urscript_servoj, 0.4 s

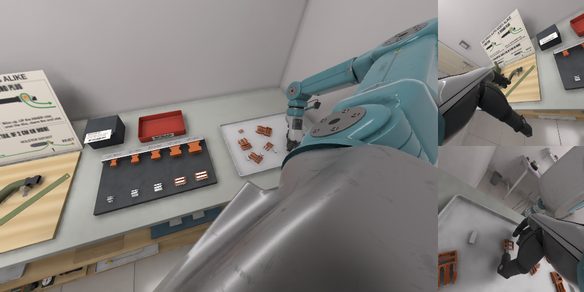R joints 43 100 -84 87 128 -76 -154, 157 -553 8, 0 0 -100, -54 84 0, 28, tips 16 17 107, 16 77 108, 6 43 74. L joints 52 36 -24 129 41 -116 44, 462 226 227, 0 0 -100, -100 0 0, 96, tips 15 12 123, 21 -106 124, 4 -106 125. Torso joints 327. Base. Head -49 52. Camera 111 -57 526, 41 -47 -78, -75 -66 0
servoj([0.7482, 1.7461, -1.4700, 1.5178, 2.2264, -1.3262, -2.6795]) # right
rq_move(180) # right
set_thumb([0.016, 0.017, 0.107]) # right
set_index([0.016, 0.077, 0.108]) # right
set_middle([0.006, 0.043, 0.074]) # right
servoj([0.9118, 0.6269, -0.4160, 2.2534, 0.7176, -2.0183, 0.7647]) # left
rq_move(0) # left
set_thumb([0.015, 0.012, 0.123]) # left
set_index([0.021, -0.106, 0.124]) # left
set_middle([0.004, -0.106, 0.125]) # left
set_torso([0.327])
set_base([0.000, 0.000, 0.0000])
set_head([-0.8504, 0.8993])

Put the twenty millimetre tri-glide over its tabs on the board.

servoj([0.7432, 1.7825, -1.5329, 1.4849, 2.4221, -1.2336, -2.5900]) # right
